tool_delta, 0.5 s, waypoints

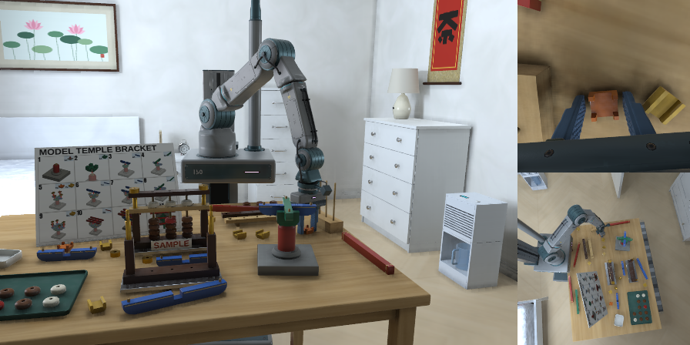R 158 442 1289, 0 100 0, -82 0 -57, 44. Base. Camera 1217, 0 20 98, 100 -1 0

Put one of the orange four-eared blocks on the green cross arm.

R500500500500500500487 B500500500
